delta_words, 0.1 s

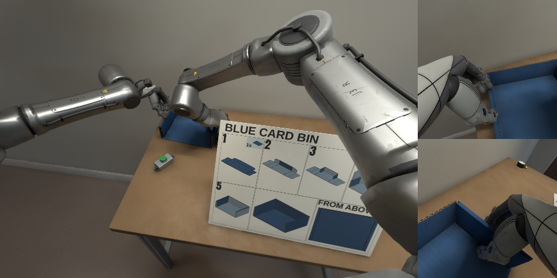R 29 537 547, -3 96 28, 100 2 5, 32, tips 15 27 134, 25 75 136, 6 75 135, -12 76 131. L -170 487 603, 40 91 -10, -9 -7 -99, 41, tips 14 -23 134, 25 -81 135, 7 -81 135, -11 -81 131. Base. Head -9 47. Camera 1408, 0 73 68, 100 0 0

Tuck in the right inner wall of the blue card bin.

R up 25 away 1 tipnear 1 ccw 5 tipleft 1 open 2t500499500i500501500m500502500r501501500 L right 1 down 13 near 2 tipaway 0 open 2t499502501i500501500m500500500r500501500 B500500500
